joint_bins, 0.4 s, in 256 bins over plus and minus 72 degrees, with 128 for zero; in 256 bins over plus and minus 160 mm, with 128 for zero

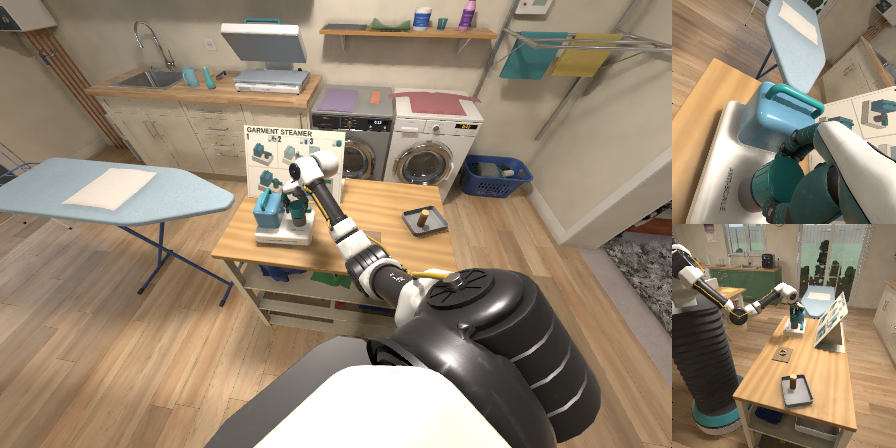R joints 32 15 85 32 -85 -25, 580 -285 136, -1 0 -100, 89 46 0, 42, tips 15 18 124, 25 75 125, 6 76 125, -10 40 59, -21 40 54. Torso joints 457. Base. Head -38 49. Camera 53 -52 696, 52 -40 -76, -61 -79 0

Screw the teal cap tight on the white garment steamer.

125 106 127 56 133 204 72 128 128 128 128 128 128 128 128 128 128 129 127 128 129 126 128 128 128 128 128 128
